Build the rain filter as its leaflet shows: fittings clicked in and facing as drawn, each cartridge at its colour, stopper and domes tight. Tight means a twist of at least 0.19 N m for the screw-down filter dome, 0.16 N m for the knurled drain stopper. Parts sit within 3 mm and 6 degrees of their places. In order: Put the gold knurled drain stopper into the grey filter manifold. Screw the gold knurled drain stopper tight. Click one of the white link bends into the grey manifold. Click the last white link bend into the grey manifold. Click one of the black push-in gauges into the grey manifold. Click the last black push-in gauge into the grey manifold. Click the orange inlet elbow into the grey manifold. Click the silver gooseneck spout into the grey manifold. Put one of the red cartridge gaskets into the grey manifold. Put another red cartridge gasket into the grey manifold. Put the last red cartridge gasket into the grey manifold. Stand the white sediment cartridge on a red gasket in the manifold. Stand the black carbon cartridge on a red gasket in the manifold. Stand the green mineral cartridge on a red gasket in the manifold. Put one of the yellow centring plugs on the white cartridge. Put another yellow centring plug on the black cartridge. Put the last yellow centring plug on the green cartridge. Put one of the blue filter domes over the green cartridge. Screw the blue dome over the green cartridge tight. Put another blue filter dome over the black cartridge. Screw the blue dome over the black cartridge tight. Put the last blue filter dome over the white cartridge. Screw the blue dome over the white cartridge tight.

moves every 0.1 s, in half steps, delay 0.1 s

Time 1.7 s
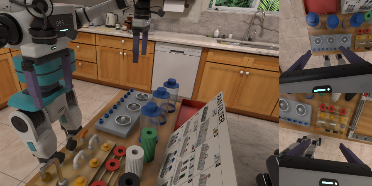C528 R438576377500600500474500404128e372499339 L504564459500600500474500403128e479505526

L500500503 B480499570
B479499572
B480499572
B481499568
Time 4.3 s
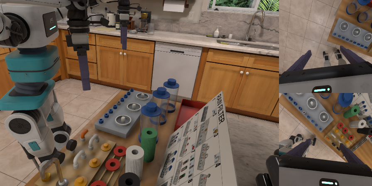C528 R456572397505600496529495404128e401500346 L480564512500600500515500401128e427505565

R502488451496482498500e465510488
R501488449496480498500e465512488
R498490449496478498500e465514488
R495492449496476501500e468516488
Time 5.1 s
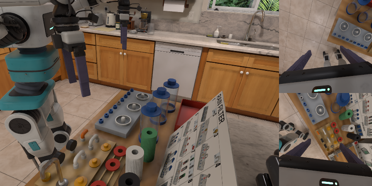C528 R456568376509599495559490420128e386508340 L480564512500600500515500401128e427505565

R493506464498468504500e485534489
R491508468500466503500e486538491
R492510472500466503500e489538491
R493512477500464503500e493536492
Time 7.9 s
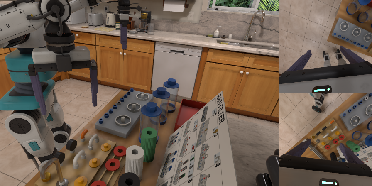C528 R454576359500600500591500541128e388535335 L480564514500600500517500401128e427505567

R442526445500496500500e419504501 L474500583500488500500
R444548445498496501460e412486505 L467500587500488500500
R452566451498496501460e421478510 L463498588500486500500
R464580462500496500463 L460500585501486502500
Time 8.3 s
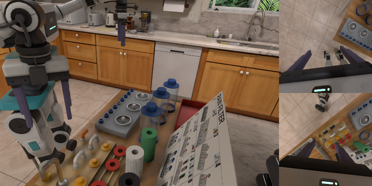C528 R443581347500600500590500543076e371535336 L475564531501600499525499403128e418506580

R475588474 L459500578501488502500
R483594483 L465500560501490502500
R487596488497498500500 L471500543501492502500
R492594491e497504500 L486500523
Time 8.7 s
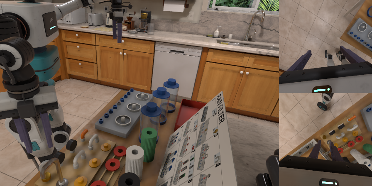C528 R436600341500600501589500545039e362533338 L466564548501600500534499406128e406509592

R496590495e506508498 L497500508500498500500e494496502
R500574497
R499552498
R497528500
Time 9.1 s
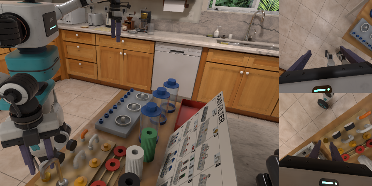C528 R435620340499600500589501546039e363534338 L464564551501600500536499407128e403509594

R500508500
hold
R500498500500498500500
hold
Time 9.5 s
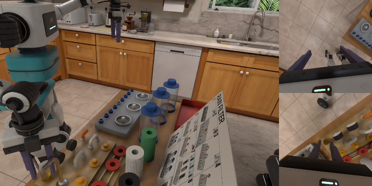C528 R435623340500600499589500546039e363533337 L464564551500600500536500407128e403509594

hold
R501514502
R504526505
R503530503
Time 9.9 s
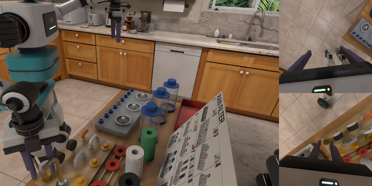C528 R435624340500600500588501547039e364533337 L464564551500600500536500407128e403509594

R498526501
R498516501
hold
hold
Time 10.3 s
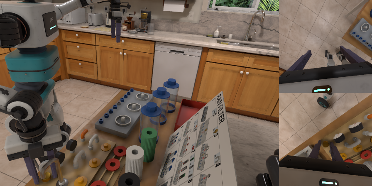C528 R435630341500600500588501547039e366533337 L464564551500600500536500407128e403509594

hold
R500500500500500500461
hold
hold
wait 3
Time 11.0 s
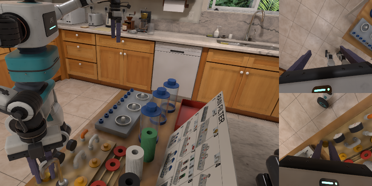C528 R435630341500600500588501547026e366533337 L464564551500600500536500407128e403509594

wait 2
R500472500502498499500e487508503
R501440502502494499500
R500412506501486502500
R501398510500478503500
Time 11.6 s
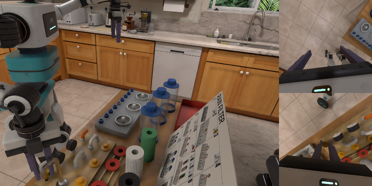C528 R435623341500600500587499548026e363534338 L464564551500600500536500407128e404509594

R504394520500472500500e493504501
R506396532500468500500
R509406547501466502500
R513422563501462502500
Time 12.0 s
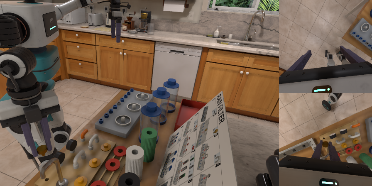C528 R436601345501600500576500565026e361534338 L464564551500600500536500407128e404509594

R520442578501462502500
R525462590501462502500
R530480599501462502500
R534496603500464500500
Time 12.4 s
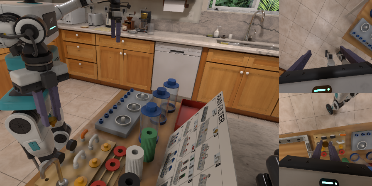C528 R440587361500600500555500584026e371533336 L464564551500600500536500407128e404509594

R537510603500466500500
R538518602503468500500
R540522601503470500500
R540528601502472499500
